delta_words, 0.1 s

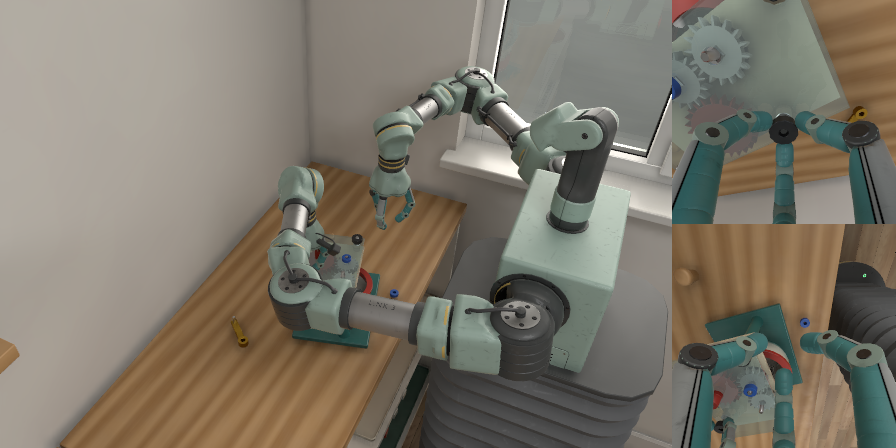R 124 954 1158, 0 100 0, 57 0 -82, 36, tips 0 -26 146, 22 13 146, -23 13 147. L -71 1000 1025, 0 100 0, -17 0 -99, 25, tips 0 21 147, 18 -11 147, -18 -10 147. Base. Camera 2039, 0 64 77, 100 0 0

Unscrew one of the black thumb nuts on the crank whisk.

R right 0 tipaway 0 open 1t500500500i500500500m500500500 L right 0 cw 36 open 7t500504500i503499500m498498500 B500500500
